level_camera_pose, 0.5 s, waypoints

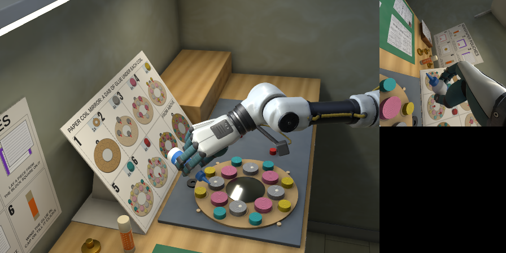R -37 560 726, -58 80 17, -67 -34 -66, 29, tips 15 20 125, 22 65 125, 6 65 125, -10 43 56, -22 42 51. Base. Camera 684, -4 53 85, 100 7 0
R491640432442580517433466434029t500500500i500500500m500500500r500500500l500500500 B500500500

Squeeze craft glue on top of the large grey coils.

R489639427453588494421455458015t501523495i500491497m500487494r500499500
